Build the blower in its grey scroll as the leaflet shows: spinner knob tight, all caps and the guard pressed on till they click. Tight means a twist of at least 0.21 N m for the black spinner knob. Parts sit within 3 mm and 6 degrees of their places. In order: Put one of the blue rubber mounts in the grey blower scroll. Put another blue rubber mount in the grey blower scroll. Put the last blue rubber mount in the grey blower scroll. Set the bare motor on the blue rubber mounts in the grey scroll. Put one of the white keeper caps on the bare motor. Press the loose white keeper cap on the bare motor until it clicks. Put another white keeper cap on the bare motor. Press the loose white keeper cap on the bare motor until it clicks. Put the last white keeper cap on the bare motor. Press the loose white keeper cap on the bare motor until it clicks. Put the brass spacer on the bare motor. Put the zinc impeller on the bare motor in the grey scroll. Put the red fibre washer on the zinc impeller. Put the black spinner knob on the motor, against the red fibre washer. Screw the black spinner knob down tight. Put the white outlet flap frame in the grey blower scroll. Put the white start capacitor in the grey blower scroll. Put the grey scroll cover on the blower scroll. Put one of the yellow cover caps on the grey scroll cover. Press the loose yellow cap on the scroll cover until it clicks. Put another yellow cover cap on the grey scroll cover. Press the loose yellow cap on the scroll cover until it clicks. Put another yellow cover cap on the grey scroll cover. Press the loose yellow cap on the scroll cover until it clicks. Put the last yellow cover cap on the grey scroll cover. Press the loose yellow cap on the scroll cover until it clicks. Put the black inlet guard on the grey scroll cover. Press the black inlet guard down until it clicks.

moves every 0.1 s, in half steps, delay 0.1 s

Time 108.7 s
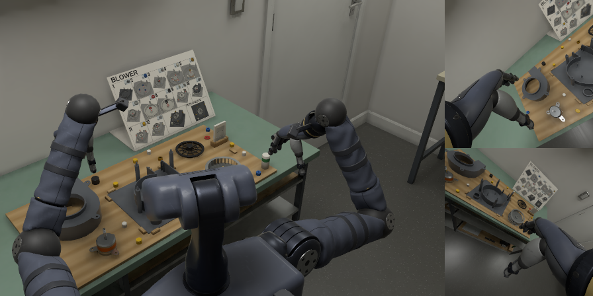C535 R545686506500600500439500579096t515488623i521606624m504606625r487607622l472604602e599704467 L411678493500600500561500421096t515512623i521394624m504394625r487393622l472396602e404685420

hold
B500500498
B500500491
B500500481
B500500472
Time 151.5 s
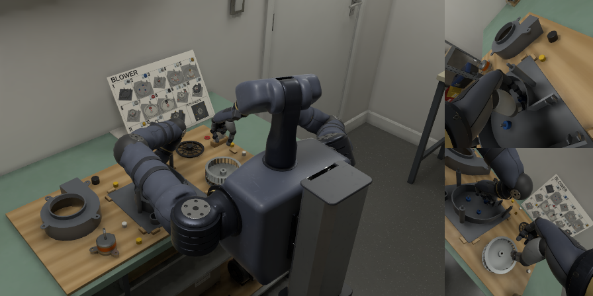C535 R502717574500600500411500546014t515527624i516567626m506544574r490541566l479539560e592707581 L441753558500600500573500568009t515471624i515439625m507455563r490457555l478458551e441680503

L498428485i500496500m500501503r500502502l500501502
L493414469500504500500i500497500m500502504r500501503l500501503
L486422455500518500500i500497500m500501508r500502507l501503504e456436454
L479438443500530500500m500500505r500500505l501501505
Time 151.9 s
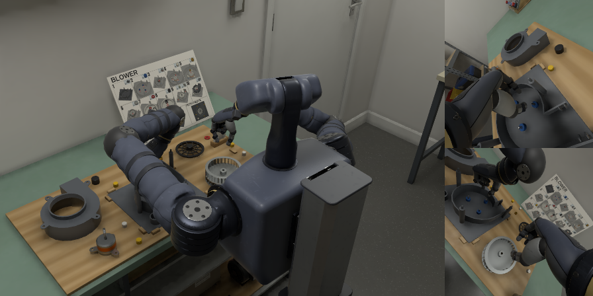C535 R502717574500600500411500546014t515527624i516567626m506544574r490541566l479539560e592707581 L440738553500600500575500566013t515473624i515434625m507457566r490458558l478459553e436671499

L476450432500536500500m500500503r500501503e450432430
L473454425500538500500m500500502r500500502l500500503e454428420
L473460419498536500500r500500502l500501502e454442412
L471466417498536500500m500500502r500500502l500500502e453460406
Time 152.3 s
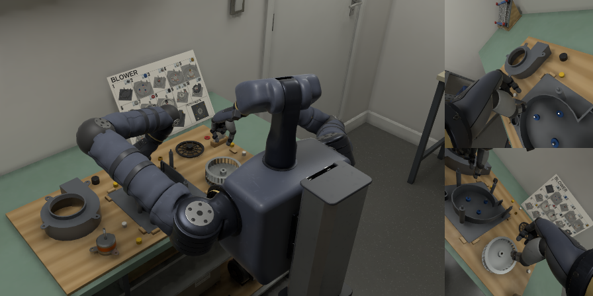C535 R502717574500600500411500546014t515527624i516567626m506544574r490541566l479539560e592707581 L434727538500600501590500543014t515474624i515433625m507457571r490459563l478461558e425656484

L471478419498538500500m500500502r500500502
L470488420498538500500m499500502
L472498421498536500500m499500502l501500501
L474506421500536500500r500501501
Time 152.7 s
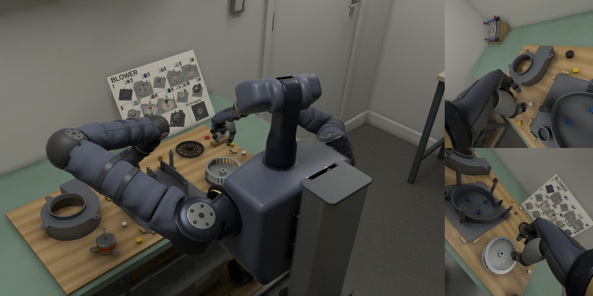C535 R502717574500600500411500546014t515527624i516567626m506544574r490541566l479539560e592707581 L428723521500600500599500516014t515474624i515433625m506457573r490459565l478461559e415650462

L474514421500538500500
L470522420500538500500
L471528419500536500500
L474534421498536500500
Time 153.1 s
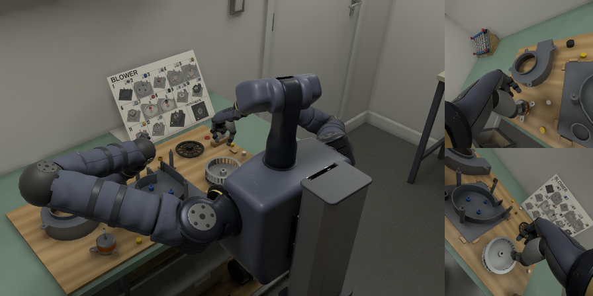C535 R502717574500600500411500546014t515527624i516567626m506544574r490541566l479539560e592707581 L422726503500600500599500487014t515474624i515432625m506457574r490460566l479461560e408654437

L481546435500530500500e502572385
L485556453500522500500e505578413
L490556473500512500500
L494546490
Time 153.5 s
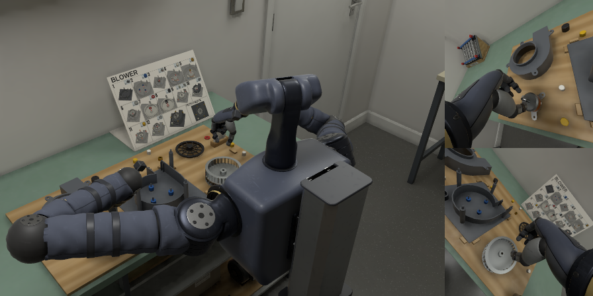C535 R502717574500600500411500546014t515527624i516567626m506544574r490541566l479539560e592707581 L418737491500600500595500468014t515474624i515432625m506457574r490460566l479461560e408669412

L499526498
hold
hold
L500500500
